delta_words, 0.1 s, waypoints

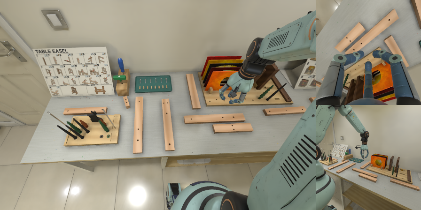R 335 521 379, -1 100 0, -39 0 92, 25, tips 0 -21 147, 18 10 147, -18 10 146. Base. Camera 742, 0 84 55, 100 0 0

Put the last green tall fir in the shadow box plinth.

R right 72 down 1 away 27 cw 4 tipright 1 open 1i501501499m499501500 B500500500
